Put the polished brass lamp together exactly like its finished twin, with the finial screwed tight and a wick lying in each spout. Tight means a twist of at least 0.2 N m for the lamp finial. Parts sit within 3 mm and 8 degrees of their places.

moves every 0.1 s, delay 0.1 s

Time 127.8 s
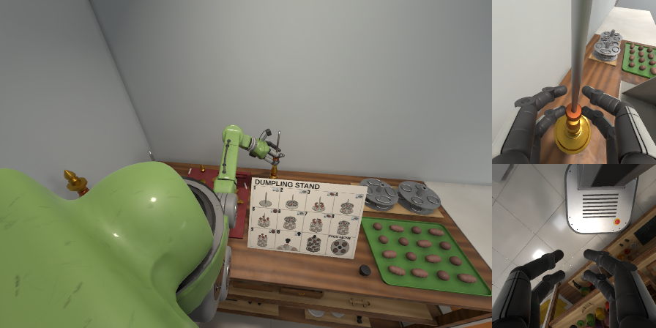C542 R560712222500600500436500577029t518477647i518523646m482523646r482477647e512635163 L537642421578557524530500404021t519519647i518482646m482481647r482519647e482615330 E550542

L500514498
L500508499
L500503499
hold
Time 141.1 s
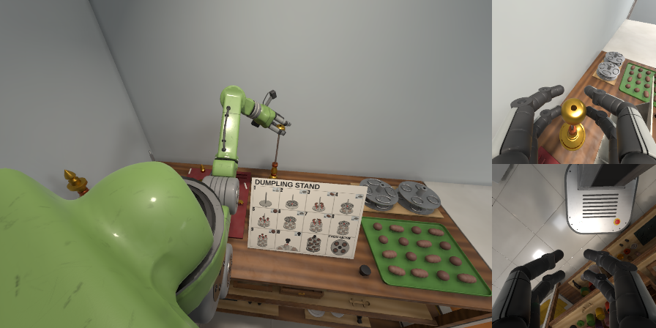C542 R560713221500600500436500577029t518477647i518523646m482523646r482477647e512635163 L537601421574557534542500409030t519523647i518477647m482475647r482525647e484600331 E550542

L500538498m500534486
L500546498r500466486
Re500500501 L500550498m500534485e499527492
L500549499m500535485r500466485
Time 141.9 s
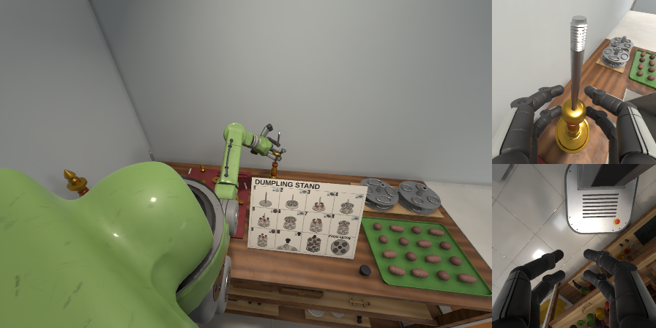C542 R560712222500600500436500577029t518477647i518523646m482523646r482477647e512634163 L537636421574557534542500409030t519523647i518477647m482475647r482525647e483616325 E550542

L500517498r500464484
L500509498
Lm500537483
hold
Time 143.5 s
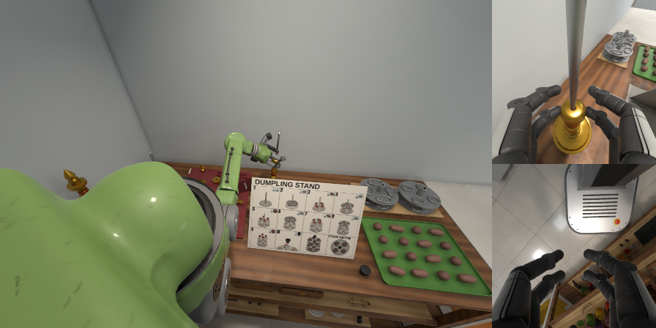C542 R560712221500600500436500577029t518477647i518523646m482523646r482477647e512634163 L537644421574557534542500409044t519531647i518470647m482473646r482524646e483620323 E550542

Lm500517493r500487494
Lm500515494r500490495
Lm500513496r500492497
Lm500510496r500495498
Lm500508497r500497499
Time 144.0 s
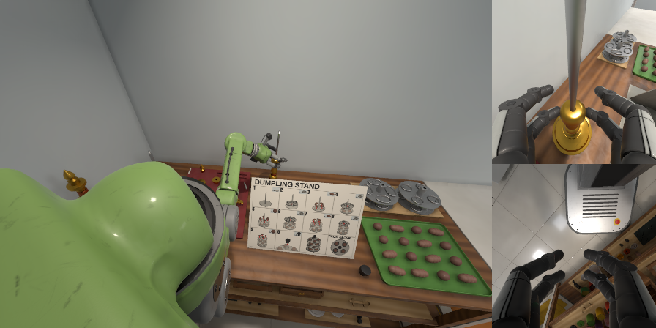C542 R559712221500600500436500577029t518477647i518523646m482523646r482477647e511634163 L537644421574557534542500409061t519539647i518461647m482473644r482525644e483620323 E550542

Lm500506498r500499500
Lm500504499r500502501
Lm500502500r500504502
Lm500500501r500506502
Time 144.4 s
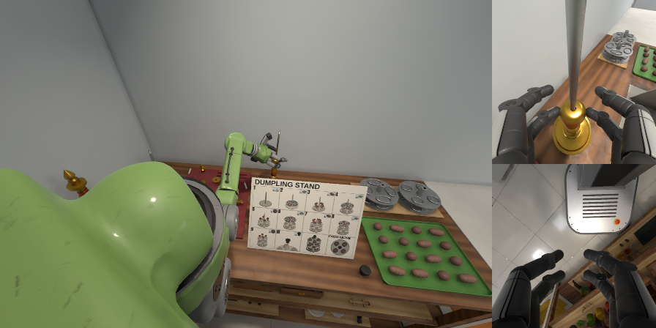C542 R559712221500600500436500577029t518477647i518523646m482523646r482477647e511634163 L537644421574557534542500409061t519539647i518461647m482472644r482527644e483620323 E550542

L500498498m500498501r500508502
Lm500497501r500509501
Lm500495501
Lm500493501r500504500
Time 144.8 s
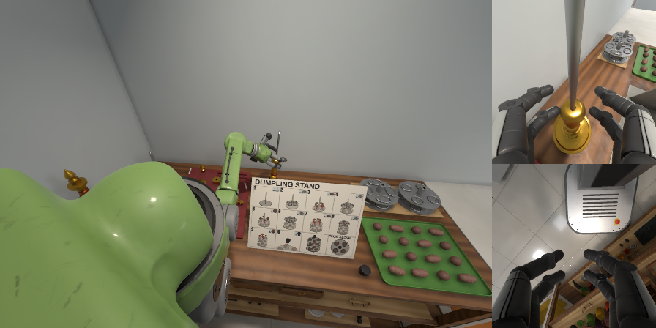C542 R560712222500600500436500577029t518477647i518523646m482523646r482477647e512634163 L537643421574557534542500409061t519539647i518461647m482470645r482535647e483619323 E550542

L499499498m500493501r500502500
L494495496
L487490493m500497500
L476485490500500499500
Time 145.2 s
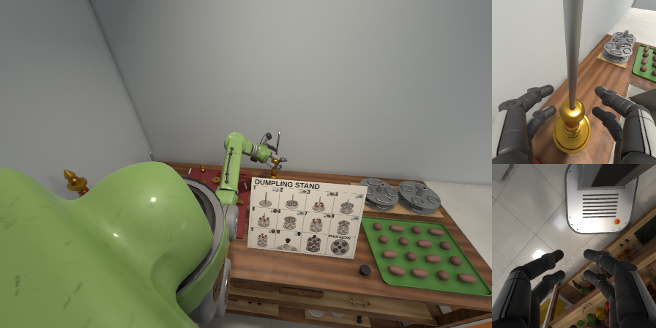C542 R559712222500600500436500577029t518477647i518523646m482523646r482477647e512634163 L536643420574558534542500409062t519539647i518461647m482463647r482538647e483619323 E550542

L466484488500499499500
L452493490501496497500
L443504494502492496500
L438513497502488497500
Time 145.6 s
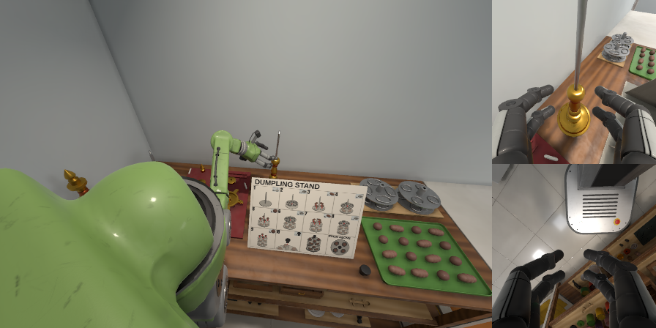C542 R559712222500600500436500577029t518477647i518523646m482523646r482477647e512634164 L523638417574556537545500410062t519539647i518461647m482461646r482538647e477620318 E550542

L439517500501483499500
L441520503498474502500
L443523506495466505500
L445524509493460506500
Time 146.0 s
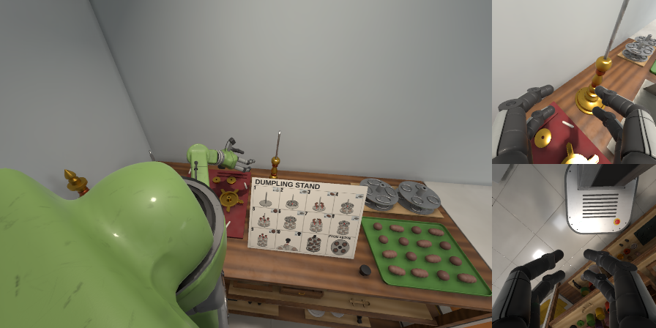C542 R560712222500600500436500577029t518477647i518523646m482523646r482477647e512634163 L497645417564554555565499424062t519539647i518461647m482461646r482538647e472626309 E550542

L447525511493457505500
L447526512495460504500
L446527511498465502500
L445527510501470501500
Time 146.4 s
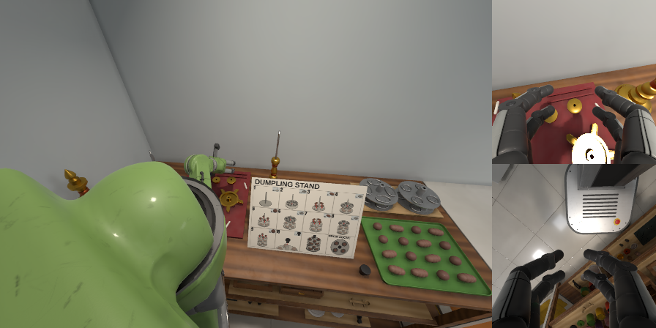C542 R559712222500600500436500577029t518477647i518523646m482523646r482477647e512635164 L473656423523564574596499471062t519539647i518461647m482461646r482539647e473629302 E550542

L446527509504475501500
L452524507505480501500
L460520505505485501500
L470514504505490502500
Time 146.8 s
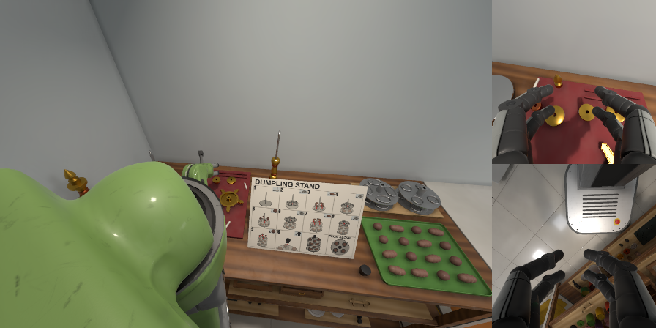C542 R560712222500600500436500577029t518477647i518523646m482523646r482477647e512634163 L450667427495561579600499507062t519539647i518461647m482461646r482539647e472631303 E550542

L480511502503494502500
L491505500502497501500
L498502499
hold
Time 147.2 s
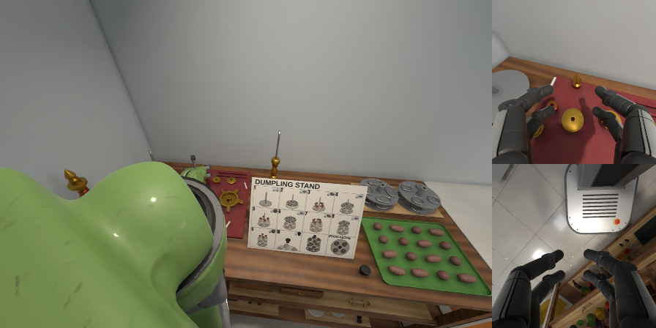C542 R560712222500600500436500577029t518477647i518523646m482523646r482477647e512634163 L441672428487558581599500516062t519539647i518461647m482461646r482539647e470633304 E550542

hold
hold
L500499500
hold
hold
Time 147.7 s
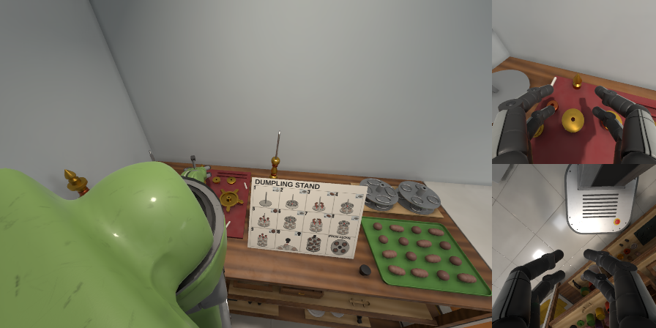C542 R560712222500600500436500577029t518477647i518523646m482523646r482477647e512634164 L441672428486557581599500517062t519539647i518461647m482461646r482539647e470633304 E550542

hold
L501507500
L501515500
L501522499
L500524499
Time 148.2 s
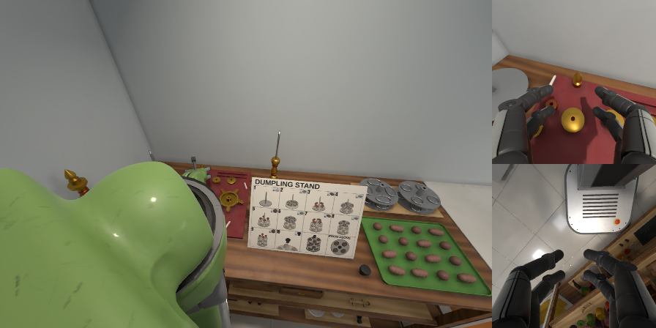C542 R560712222500600500436500577029t518477647i518523646m482523646r482477647e512634164 L441675429486557581599500517062t519539647i518461647m482461646r482539647e470634304 E550542

L500524499
L500519499
L501516498
L501510499
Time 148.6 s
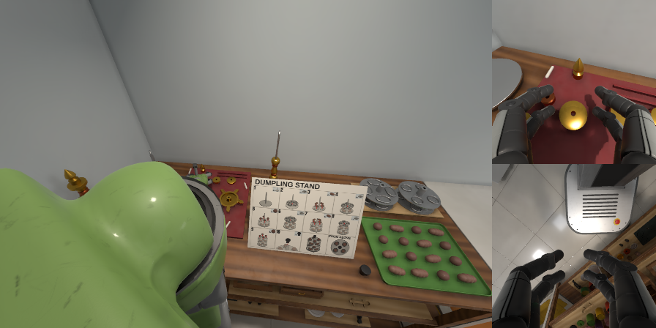C542 R560712222500600500436500577029t518477647i518523646m482523646r482477647e512634163 L441685429486558581599500517062t519539647i518461647m482461646r482539647e470635305 E550542

L501506499
hold
hold
Lt500494500i500506500m500506500r500494500
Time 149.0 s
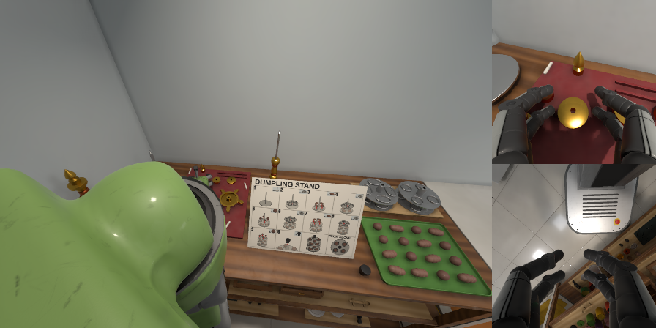C542 R560712222500600500436500577029t518477647i518523646m482523646r482477647e512634164 L441688429486557581599500517062t519539647i518461647m482461646r482539647e470636306 E550542

Lt500489500i500511500m500511500r500489500
Lt500496499i500506499m500507499r500493499
Lt500486496i500521495m500522495r500478495
Lt500476492i500535487m500536487r500464487
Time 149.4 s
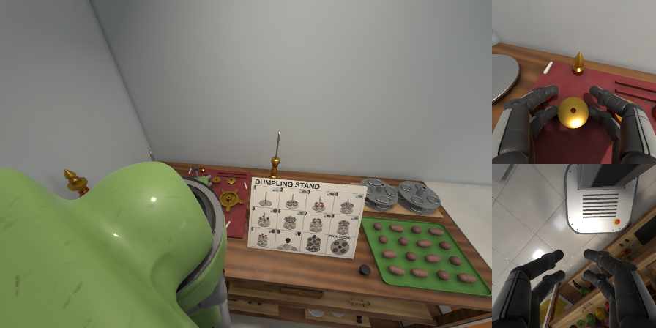C542 R560712222500600500436500577029t518477647i518523646m482523646r482477647e512635164 L441688429486557581599500517046t519531646i518469646m482468646r482531646e470636306 E550542

Lt500469488i500541481m500545480r500456480
Lt500483493i500524489m500540483r500460483
Lt500518507i500475510m500503501r500497501
L500500499t500518507m500504501
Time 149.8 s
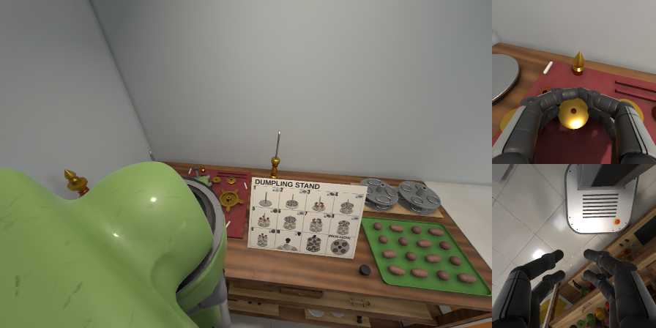C542 R560712222500600500436500577029t518477647i518523646m482523646r482477647e512634164 L441688429486557581599500517000t519510640i518498636m482470645r482529646e470636306 E550542

Lr500496501
Lm500506500
Lm500507500r500493500
Lm500508500
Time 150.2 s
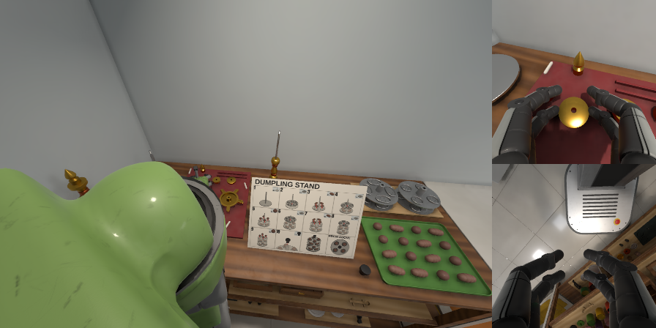C542 R560712222500600500436500577029t518477647i518523646m482523646r482477647e512635164 L441688429486557581599500517038t519527646i518473646m482469647r482531648e470636306 E550542

Lr500492499
Lm500509499r500491498
Lr500490498
Lm500510498
Lm500511498r500489497
Lr500488497
Lm500512497
Lr500487497
Lm500513496r500486496
hold
Lm500514496r500485496
L500500499
L500498499m500515496r500484496
L500493499m500516496
L500485499r500483496
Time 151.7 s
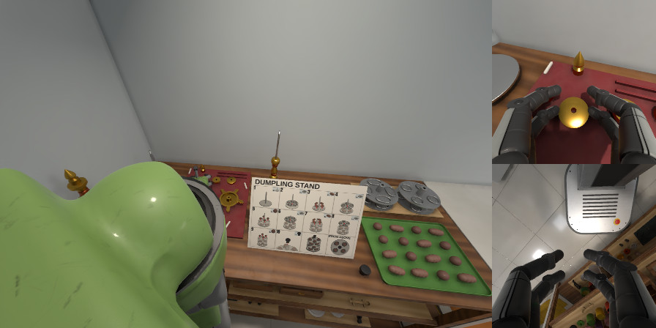C542 R560712222500600500436500577029t518477647i518523646m482523646r482477647e512634164 L441688429486557581599500517038t519527646i518473646m482470647r482530647e470636305 E550542

L504474499m500517496
L512465498500501500500m500518496r500482495
L522457497501503500500r500481495
L532452495501506501500m500519496e508496489
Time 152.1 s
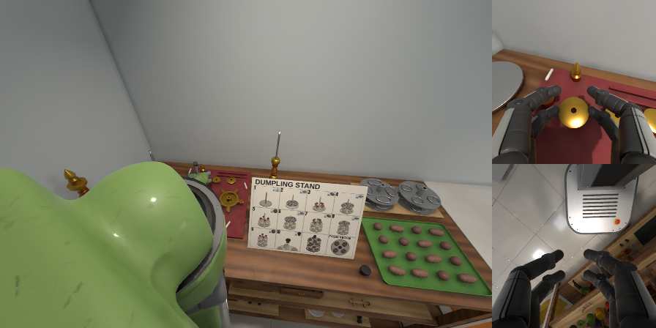C542 R560712221500600500436500577029t518477647i518523646m482523646r482477647e512634163 L443679428487558581599500516038t519527646i518473646m482470647r482530647e471634303 E550542

L539450494501509501500r500480495e508497490
L542448494501512500500m500520495
L543449494500515499500r500479494
L543449493500518499500m500521494
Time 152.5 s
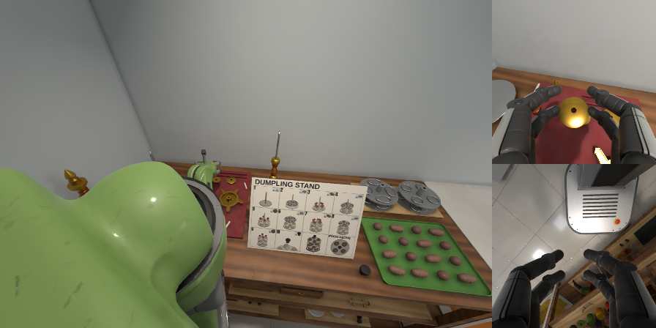C542 R560712222500600500436500577029t518477647i518523646m482523646r482477647e512634164 L457659426496556583600500505038t519527646i518473646m482470647r482530647e474633299 E550542

L543449493500522500500r500478494
L543450493500526500500m500522494
L543451493500532500500r500477494
L543451492500538499500m500523494
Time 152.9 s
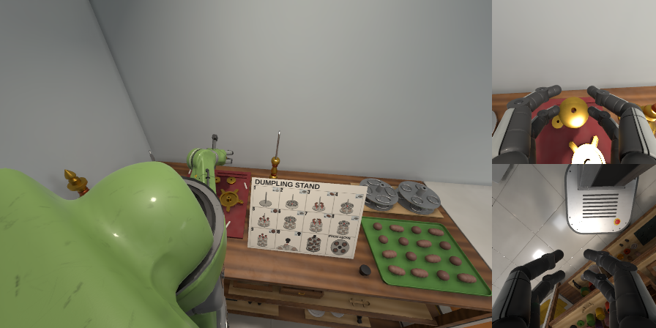C542 R560712222500600500436500577029t518477647i518523646m482523646r482477647e512635164 L476639423520556580597500476038t519527646i518473646m482470647r482530647e475627301 E550542

L543452493499542499500r500476493
L545452493499544500500m500524493
L546452493500541500500r500475493
L547453493500535500500m500525492
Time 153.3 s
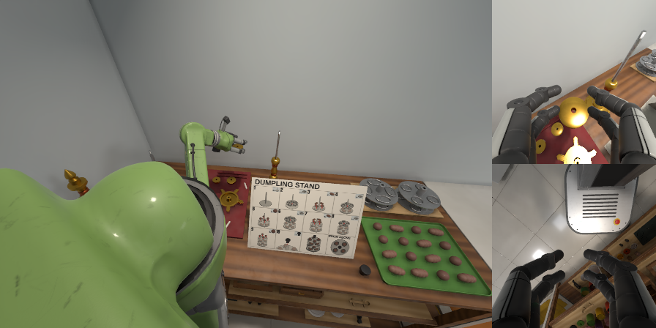C542 R560712222500600500436500577029t518477647i518523646m482523646r482477647e512634164 L495620420559557557569500428038t519527646i518473646m482470647r482530647e471615315 E550542

L544457494500527500500r500474492
L540461494500519500500m500526492
L532470495500512500500
L523479496500506499500r500473491
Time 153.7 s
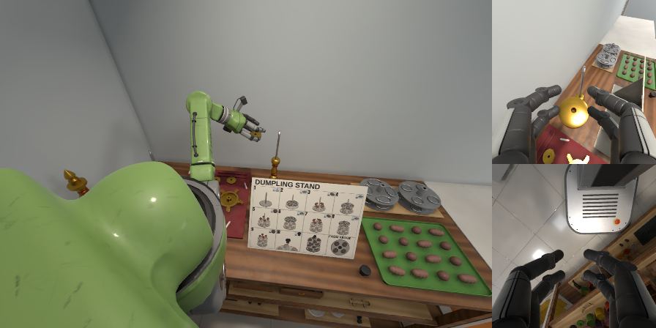C542 R560712221500600500436500577029t518477647i518523646m482523646r482477647e512634163 L514603416576558529535500406038t519527646i518473646m482470647r482530647e473600329 E550542

L514488497500503499500m500527491
L506493498r500472491
Lm500528491
hold
